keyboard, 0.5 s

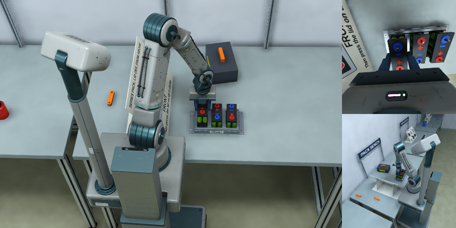R 54 1553 1252, 0 100 0, 100 0 -6, 44. Base. Camera 1660, -4 79 62, 100 5 0

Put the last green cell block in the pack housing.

> d1 f9 x14
